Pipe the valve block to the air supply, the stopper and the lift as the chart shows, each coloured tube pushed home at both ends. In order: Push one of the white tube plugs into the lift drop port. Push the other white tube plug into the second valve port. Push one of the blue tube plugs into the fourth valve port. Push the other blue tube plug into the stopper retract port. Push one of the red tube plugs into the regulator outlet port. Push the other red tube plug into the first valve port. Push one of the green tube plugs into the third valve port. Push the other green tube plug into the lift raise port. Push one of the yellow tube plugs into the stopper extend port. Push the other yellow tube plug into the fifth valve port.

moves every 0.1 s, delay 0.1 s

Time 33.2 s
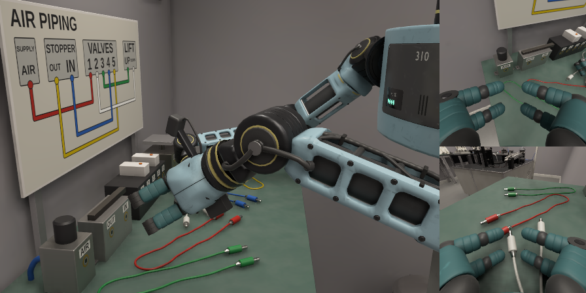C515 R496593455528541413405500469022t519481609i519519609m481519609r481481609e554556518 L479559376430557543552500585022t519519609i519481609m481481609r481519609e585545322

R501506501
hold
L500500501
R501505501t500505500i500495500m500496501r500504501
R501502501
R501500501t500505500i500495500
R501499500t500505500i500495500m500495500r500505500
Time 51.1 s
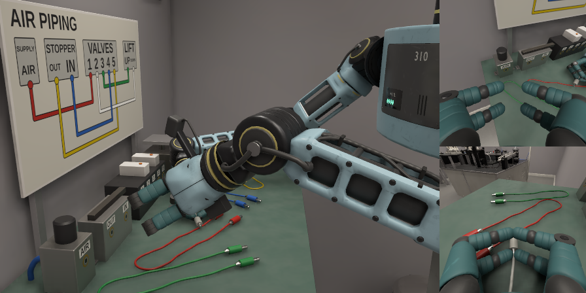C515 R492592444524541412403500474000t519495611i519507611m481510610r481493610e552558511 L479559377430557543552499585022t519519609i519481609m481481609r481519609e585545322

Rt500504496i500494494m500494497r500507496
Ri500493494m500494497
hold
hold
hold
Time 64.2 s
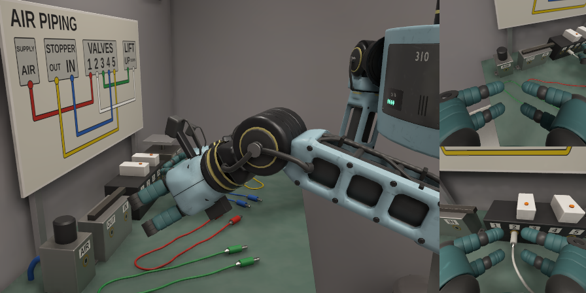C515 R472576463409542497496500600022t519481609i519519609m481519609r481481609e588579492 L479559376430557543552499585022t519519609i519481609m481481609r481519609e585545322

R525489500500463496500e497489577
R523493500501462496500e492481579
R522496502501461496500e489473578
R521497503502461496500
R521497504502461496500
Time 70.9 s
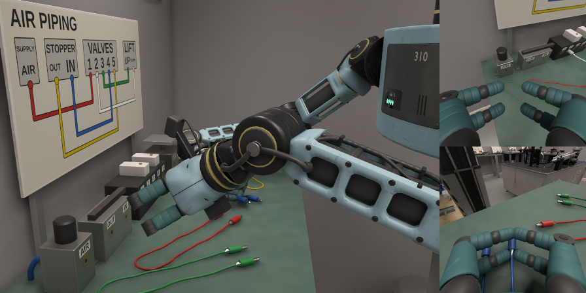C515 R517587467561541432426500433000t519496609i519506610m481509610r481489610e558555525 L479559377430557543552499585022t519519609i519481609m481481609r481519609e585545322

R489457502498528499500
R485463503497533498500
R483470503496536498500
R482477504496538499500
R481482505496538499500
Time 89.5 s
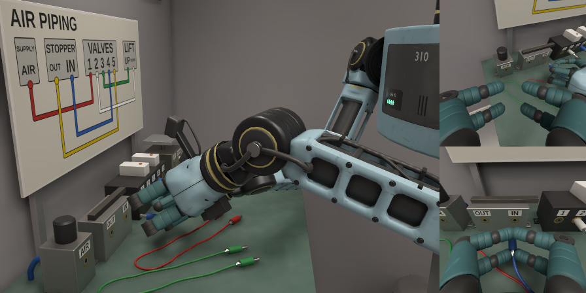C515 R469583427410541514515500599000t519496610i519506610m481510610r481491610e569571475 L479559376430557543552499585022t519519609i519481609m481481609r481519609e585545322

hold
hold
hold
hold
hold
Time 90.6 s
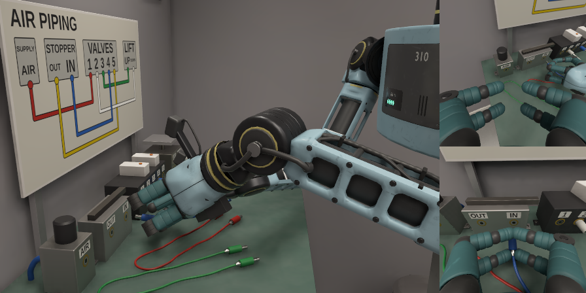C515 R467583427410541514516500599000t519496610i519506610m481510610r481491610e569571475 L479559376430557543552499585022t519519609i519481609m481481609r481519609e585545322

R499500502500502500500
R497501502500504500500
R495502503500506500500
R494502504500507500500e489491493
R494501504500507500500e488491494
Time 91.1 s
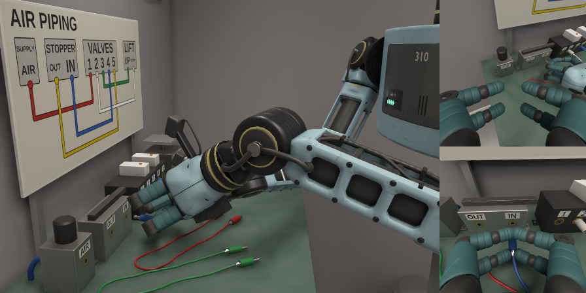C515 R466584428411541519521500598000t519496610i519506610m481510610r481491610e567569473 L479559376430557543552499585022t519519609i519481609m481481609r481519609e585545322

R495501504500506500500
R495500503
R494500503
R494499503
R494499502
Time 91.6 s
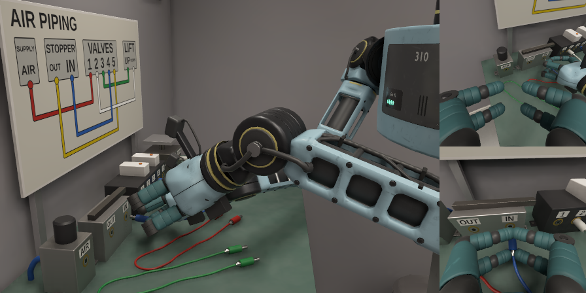C515 R463584429412541523526500597000t519496610i519506610m481510610r481491610e564567472 L479559376430557543552499585022t519519609i519481609m481481609r481519609e585545322

R494500502
R495500502
R496499502
R497499502
hold
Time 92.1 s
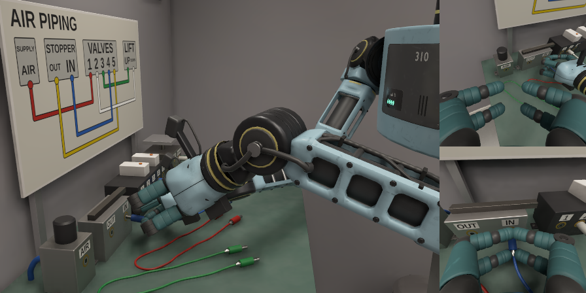C515 R461584429412541523526500597000t519496610i519506610m481510611r481491609e563566471 L479559376430557543552499585022t519519609i519481609m481481609r481519609e585545322

hold
hold
R497498502t500511491i500484486m500484486r500515488
R496497502t500513487i500480480m500480480r500519482
R494496502m500479480r500520482
R493497503t500513487m500479479
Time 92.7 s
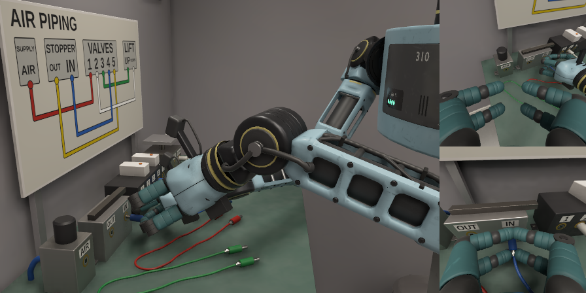C515 R461584429412541523526500597000t519497609i519506610m481510611r481491609e563566471 L479559376430557543552499585022t519519609i519481609m481481609r481519609e585545322

R491498503t500513488i500480480
R491498504
R489499504
R488500504
R488501504
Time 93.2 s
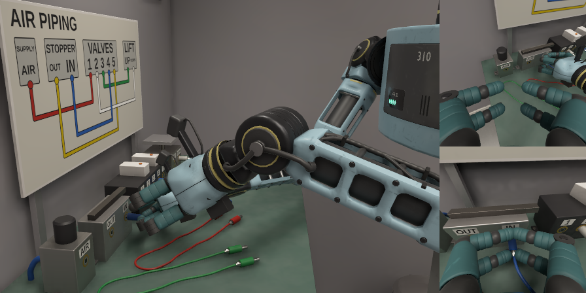C515 R459583430412541523526500597000t519497609i519506610m481510610r481491609e561564471 L480559376430557543552499585022t519519609i519481609m481481609r481519609e585545322

hold
R497501503m500479480
R500500502
R502499502
R504499501
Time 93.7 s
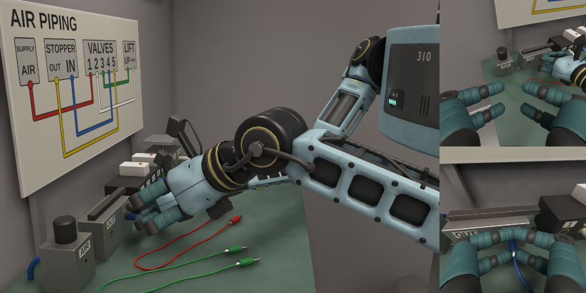C515 R458583429412541523526500597000t519497609i519506610m481510610r481491609e561564471 L479559376430557543552499585022t519519609i519481609m481481609r481519609e585545322

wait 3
Rr500520481
Rm500479479
hold
L503499501
R501499502t500507492i500487486m500485485r500514487 L512499498499504500500
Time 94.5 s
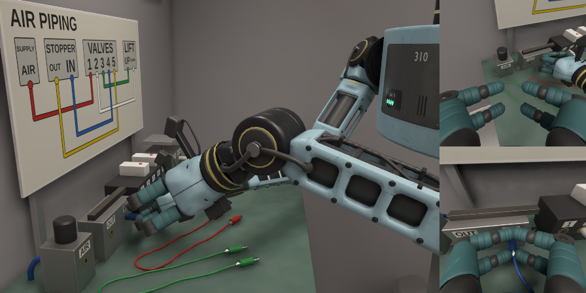C515 R459583429412541523526500597000t519497609i519506610m481510611r481491610e562565471 L479559376430557543552499585022t519519609i519481609m481481609r481519609e585545322

R500499502t500494498i500501495m500498494r500501495 L523500495499508500500
Rt500489499i500512499m500508498r500491499 L538501490500514500500
Rt500486501i500513501m500510499r500490500 L549503487500518500500
Rm500511501r500490502 L559504483500522500500
R502498500m500505500r500495501 L565505481500524501500
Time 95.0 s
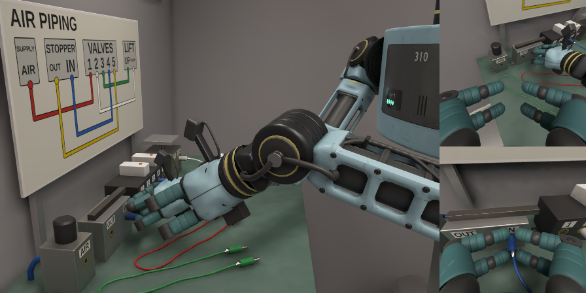C515 R458583430412541523526500597015t519484608i519515609m481516609r481484608e562565471 L490560373437558552563500578022t519519609i519481609m481481609r481519609e597540314

R509491498500497500500 L569507480501525501500
R516483496500494500500 L570509480502525501500e548437479
R520477495500490499500i500501500e508509507 L566509483502524501500e530412484
R520476495500488498500e509510515 L559510486502521501500e513405492
R516476495499485497500 L553511485502518501500e508423499
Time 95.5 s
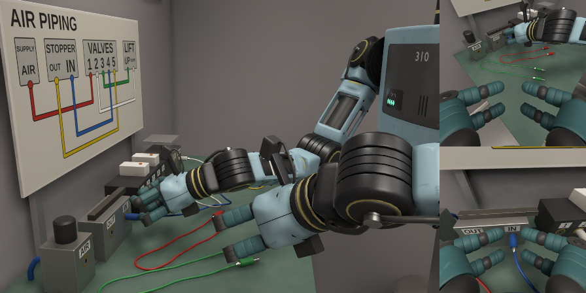C515 R463578428411541518519500598022t519481609i519519609m481519609r481480609e565567474 L516564366455556569584500554022t519519609i519481609m481481609r481519609e613513306

R512476494499482496500r500501500 L552513482502517501500e511451503
R509476493500479494500 L553513481502517501500e513473504
R506477493500477494500 L549511483502518501500e514490502
R504479493501476493500 L540509487502517501500e508498501
R502481493501476493500 L526506492502515500500e503506499
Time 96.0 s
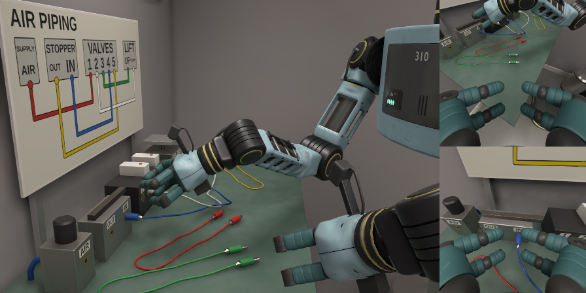C515 R466570425412547495495500600022t519481609i519519609m481519609r481481609e564569481 L535568360471554579594501534022t519519609i519481609m481481609r481519609e617500307

R500483493501476493500 L515504496501512499500
R499485493501476494500
R500486494501475494500
R501487494501475496500
R501488494501475496500
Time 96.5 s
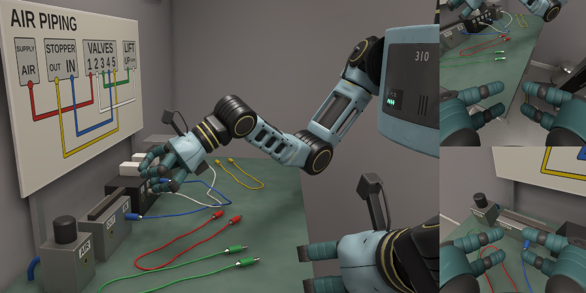C515 R467564421422555470464499593022t519481609i519519609m481519609r481481609e559566487 L540570358481553583597500522022t519519609i519481609m481481609r481519609e617502307

R501489494501475498500
R501491494500474498500
R501492494500474499500
R502493495500475499500
R502494496500476500500
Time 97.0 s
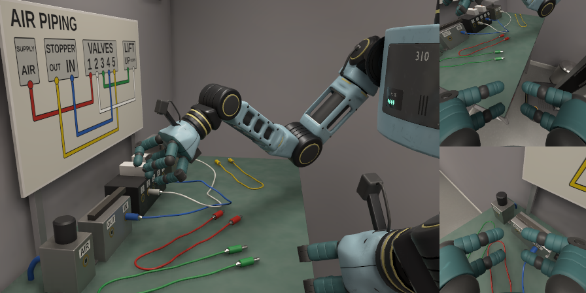C515 R467561417437557447435500576022t519481609i519519609m481519609r481481609e553562492 L541570358481553583598500522022t519519609i519481609m481481609r481519609e617502307

R502495497499478500500
R502495498499480500500
R502496499499483500500
R502497499499486500500
R502499500500489500500
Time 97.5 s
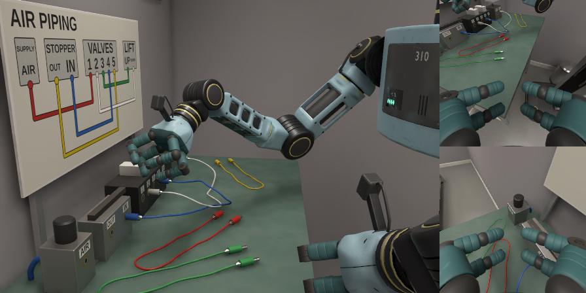C515 R468559416453557433418500558022t519481609i519519609m481519609r481481609e550559494 L541570358481553583598500522022t519519609i519481609m481481609r481519609e617502307

hold
R502499501
hold
hold
hold
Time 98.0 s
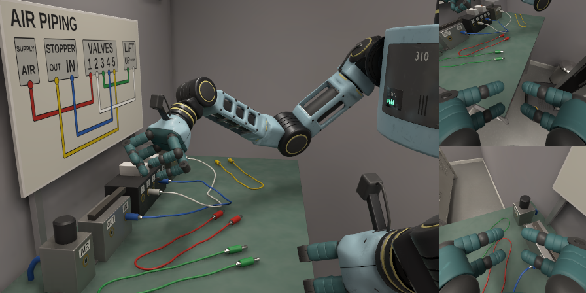C515 R469559415459557429413500550022t519481609i519519609m481519609r481481609e549558495 L541570358481553583598500522022t519519609i519481609m481481609r481519609e617502307

hold
hold
L501499502
L501499504
hold
hold
L501499502
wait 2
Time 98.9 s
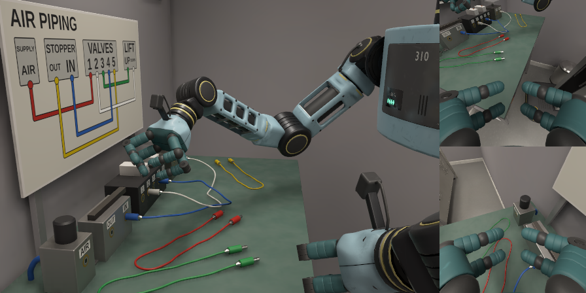C515 R469559415459557429413500550022t519481609i519519609m481519609r481481609e549558495 L540570359481553583598500522022t519519609i519481609m481481609r481519609e617502307

B500500499
B500500494
B500500484
B500500471
B500500459
B500500449
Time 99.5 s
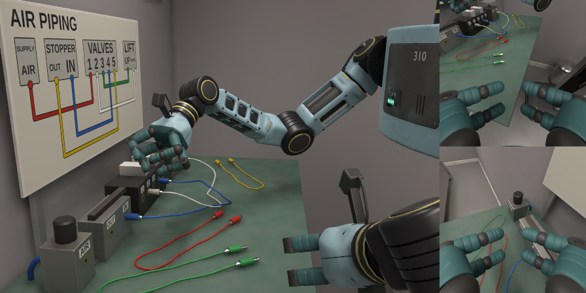C515 R468559427454557432417500556022t519481609i519519609m481519609r481481609e553558500 L535570365488553584599500515022t519519609i519481609m481481609r481519609e607502308

B499499441
B499499433
B500499426
B500500421
B499500418
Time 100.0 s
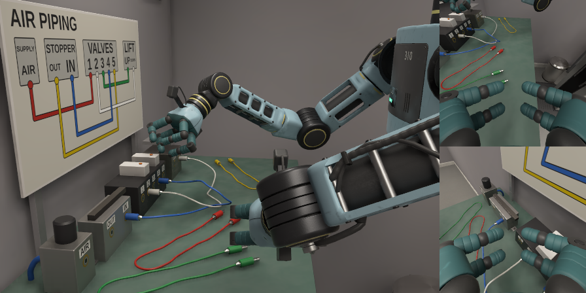C515 R470559465439557445433500574022t519481609i519519609m481519609r481481609e571558515 L521570389508553584600500491022t519519609i519481609m481481609r481519609e577502316

L501499500500500501500 B499500416
B500499416
L502499501 B500499418
B500499422
B499500428
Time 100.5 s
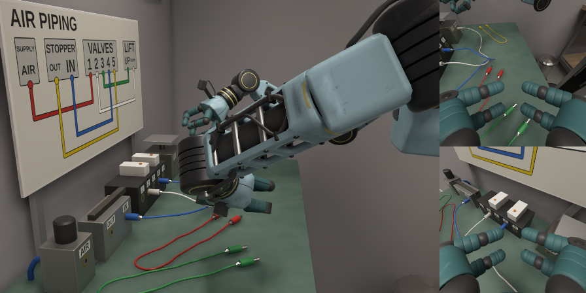C515 R485559508426557465457500590022t519481609i519519609m481519609r481481609e597558527 L512570421532553578593500462022t519519609i519481609m481481609r481519609e545502334

B499500435
B499500444
B500499453
B500499463
B500500474
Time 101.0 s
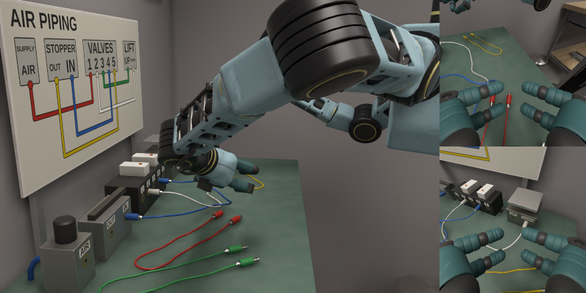C515 R502559533421557480475500597022t519481609i519519609m481519609r481481609e615558531 L512570442546553571584500445022t519519609i519481609m481481609r481519609e527502351

B500500487
hold
R501499499
hold
hold
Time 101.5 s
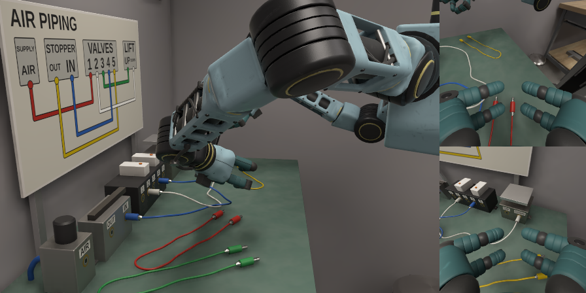C515 R504559536420557482477500597022t519481609i519519609m481519609r481481609e617558531 L512570445548553570582501443022t519519609i519481609m481481609r481519609e526502353

L502501500
L501511497502500499500
L501523494505499497500
L500534491507499495500
L500539489508498495500
L500536490507499495500
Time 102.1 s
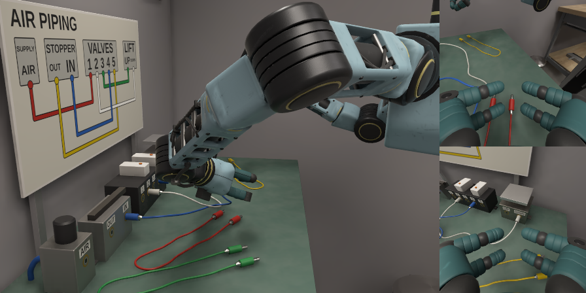C515 R504559536420557482477500597022t519481609i519519609m481519609r481481609e617558531 L511578443549547573583500444022t519519609i519481609m481481609r481519609e524508354

L501530492505499496500
L502520495
L501512497502499499500
hold
hold
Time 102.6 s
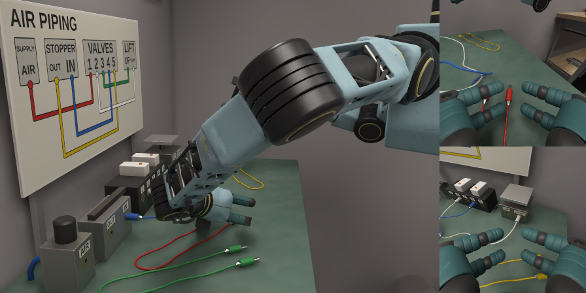C515 R504559536420557482477500597022t519481609i519519609m481519609r481481609e617558531 L511586441550541576584500445022t519519609i519481609m481481609r481519609e523515355

hold
hold
L501504505500503500500t500496500i500504500m500504500r500496500
L500510509499505500500t500498499i500504498m500504498r500496498
L501516512500506500500t500497500i500503500m500503500r500497500
L502519511t500497498i500505497m500505497r500495497
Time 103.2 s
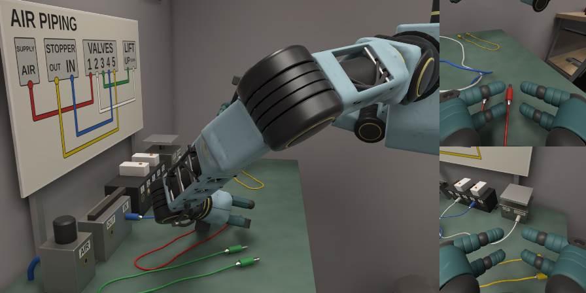C515 R504559536420557482477500597022t519481609i519519609m481519609r481481609e617558531 L511588442552541575582500443017t519517609i519484609m481484608r481516608e523520356

L505515510t500500501i500500501m500500501r500500501
L506510508t500500501r500500501
L506504506t500500501
hold
L503501502
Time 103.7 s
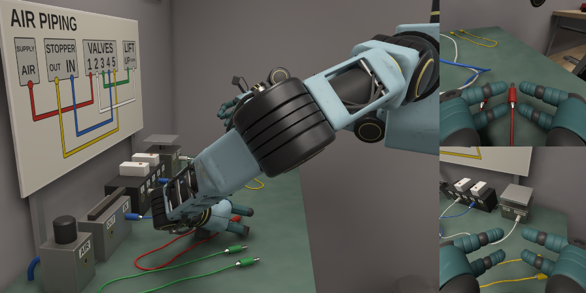C515 R504559536420557482477500597022t519481609i519519609m481519609r481481609e617558531 L512593445554541573580500440015t519516609i519485609m481485608r481515608e522525358

Lr500501501
hold
hold
L502500501t500495500i500505500m500504501r500496501
L502499501
Lt500495500i500505500m500504501r500496501
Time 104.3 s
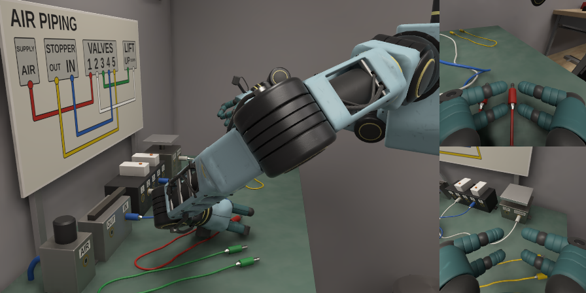C515 R504559536420557482477500597022t519481609i519519609m481519609r481481609e617558531 L512593446554541573580500440008t519512609i519487609m481487609r481513609e522525358

Lt500495500i500505500m500505501r500495501
Lt500495500i500505500m500505500r500495500
Lt500495500i500505500m500505500r500495500
L502499500t500495500i500505500m500501500r500499500
Lt500495500i500506500m500501499r500500499
